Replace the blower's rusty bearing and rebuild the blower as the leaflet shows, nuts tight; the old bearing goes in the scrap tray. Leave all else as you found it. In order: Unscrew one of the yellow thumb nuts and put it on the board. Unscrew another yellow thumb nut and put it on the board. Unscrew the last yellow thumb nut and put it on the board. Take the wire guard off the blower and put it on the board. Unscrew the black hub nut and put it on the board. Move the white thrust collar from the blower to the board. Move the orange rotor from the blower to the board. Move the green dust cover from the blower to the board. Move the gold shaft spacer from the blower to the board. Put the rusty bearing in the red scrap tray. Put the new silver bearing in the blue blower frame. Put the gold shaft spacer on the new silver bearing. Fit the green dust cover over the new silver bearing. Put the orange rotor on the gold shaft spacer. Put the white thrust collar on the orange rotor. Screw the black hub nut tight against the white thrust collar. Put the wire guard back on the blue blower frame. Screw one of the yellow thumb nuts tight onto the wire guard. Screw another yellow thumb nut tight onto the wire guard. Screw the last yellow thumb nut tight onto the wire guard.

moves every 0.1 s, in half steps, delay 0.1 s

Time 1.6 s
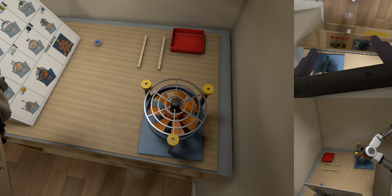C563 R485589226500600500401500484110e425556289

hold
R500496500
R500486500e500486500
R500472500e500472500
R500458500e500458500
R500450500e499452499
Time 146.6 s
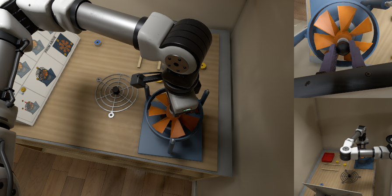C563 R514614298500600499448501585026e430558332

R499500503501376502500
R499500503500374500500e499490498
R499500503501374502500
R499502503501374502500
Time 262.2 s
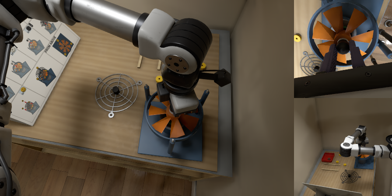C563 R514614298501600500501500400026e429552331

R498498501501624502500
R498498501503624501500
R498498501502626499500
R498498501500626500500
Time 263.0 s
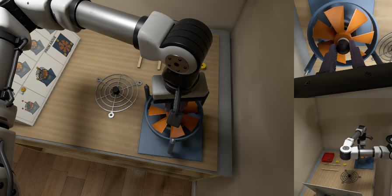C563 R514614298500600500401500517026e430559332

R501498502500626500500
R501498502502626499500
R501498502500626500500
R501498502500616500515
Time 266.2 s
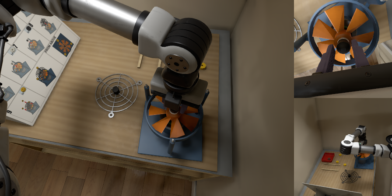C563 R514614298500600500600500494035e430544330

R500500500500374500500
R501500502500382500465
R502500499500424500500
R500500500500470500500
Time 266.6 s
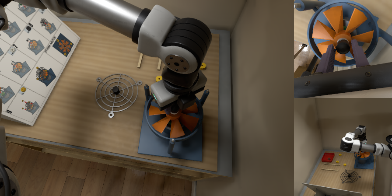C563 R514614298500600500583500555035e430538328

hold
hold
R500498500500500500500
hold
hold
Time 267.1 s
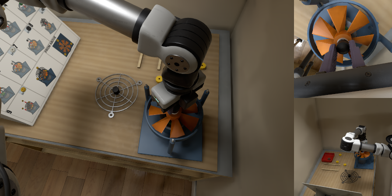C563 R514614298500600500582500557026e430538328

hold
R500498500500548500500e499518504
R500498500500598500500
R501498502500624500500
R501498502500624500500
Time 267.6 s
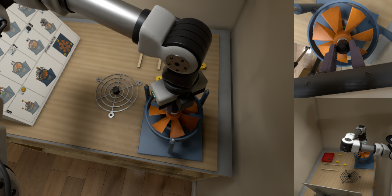C563 R514614298499600500600501507026e430542329

R500498500500624500500
R500498500500626500500
R500498500500626500500
R498498501500626500500e497528505
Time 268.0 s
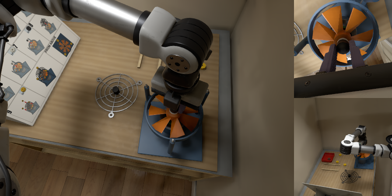C563 R514614298499600500569501428026e430547330

R498498501500624500500
R498498501500624500500
R498498501500626500500
R498498501500626500500
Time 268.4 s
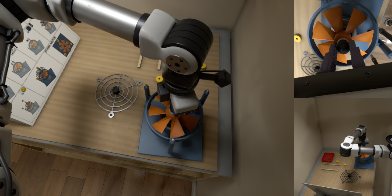C563 R514614298500600501500501400026e430552331

R498498501500626500500
R499498503500626500500
R499498503500626500500e501524502
R499498503500624500500
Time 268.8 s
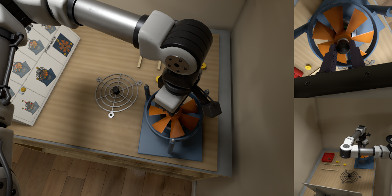C563 R514614298500600500423500437026e430556332

R499498503500624500500
R499498503500624500500
R499498503500626500500
R499498503502618499500
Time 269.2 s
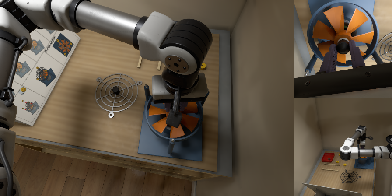C563 R514614298500600500402500518026e430559332

R499498503502578499500
hold
R498498501500508500500
hold
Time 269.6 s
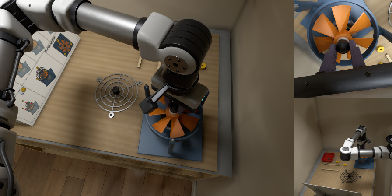C563 R514614298501600500419501558026e430559332

hold
R498498501500504500517
hold
hold
hold
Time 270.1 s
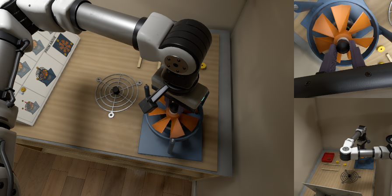C563 R514614298501600500419501559031e430559332

hold
hold
R500488500500496500500
R498468501500488500500
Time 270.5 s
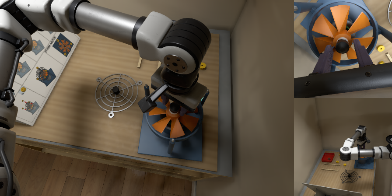C563 R513613298501600500419501559043e430559332

R481454513500474500500
R453454530498454501500
R422464549498436501500e404488479
R398478562500422500500
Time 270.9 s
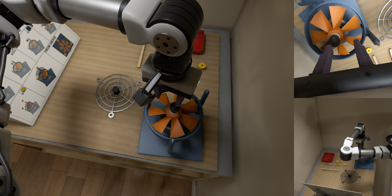C563 R505605304501600500406501533043e419554330

R388492569500414500500
R385500572500410500500
R391516570500412500500
R398536566501416502500
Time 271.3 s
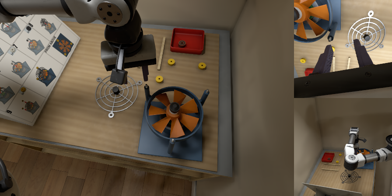C563 R482605318501600500404501473043e392555319

R410560560499418503500
R424582551499418503500
R445602537500416500500
R463616523502416499500
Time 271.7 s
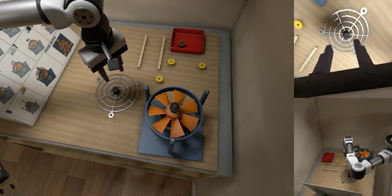C563 R467620329500600500435500424043e378561310

R480610511502426499500e489564487
R491586505501444502500
R499554503500466500500
R500524500500484500500
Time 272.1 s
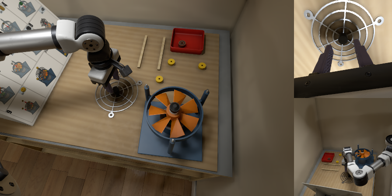C563 R464639330500600500473500404043e377571308

hold
R500498500
hold
R500502500
R498520501
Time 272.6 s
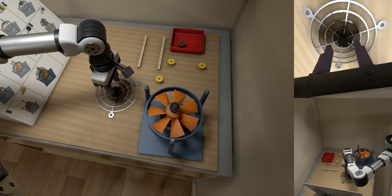C563 R464639330500600500473500404043e377572308

R498538501
R498544501
R498538501
R500522500
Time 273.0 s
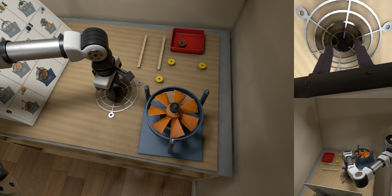C563 R464647330500600500473500404043e377575307

hold
hold
R500500500500500500460
R500500500500500500460
R500500500500500500460
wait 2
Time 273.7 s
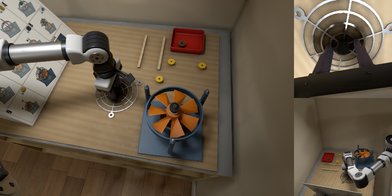C563 R464648330500600500473500404038e377576307

R500500500500500500469
hold
hold
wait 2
R500472500
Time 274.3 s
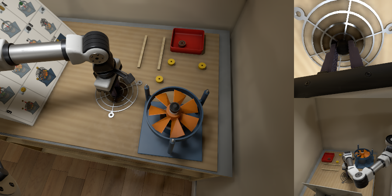C563 R464648330500600500473500404022e377576307

R503440501
R503404503e497458503
R503384503
R501372502
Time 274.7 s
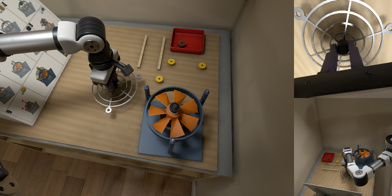C563 R464631331500600500473500404022e377568308

R502370499
R515376489
R533386478
R554418467
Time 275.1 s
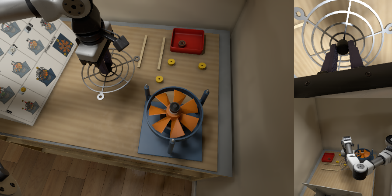C563 R467606329500600500473500404022e379554309

R572450457
R589480445500500500500
R599498437e591484556
R606506433
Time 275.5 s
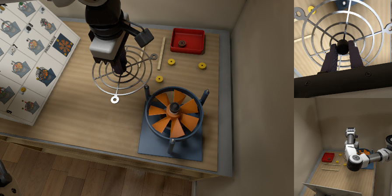C563 R484599318500600501473500404022e394548319

R609506430
R609506430
R604510432
R583512445
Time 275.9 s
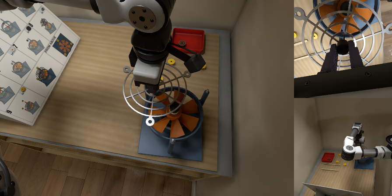C563 R506601304500600500473500404022e419544328

R557512462
R527508480
R510502492
hold
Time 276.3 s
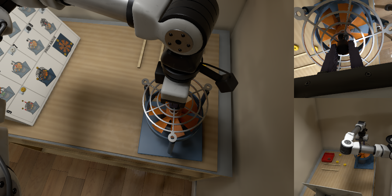C563 R513603298500600500473500404022e428544330

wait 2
R500502500
R501504497
R501508497
R501510497
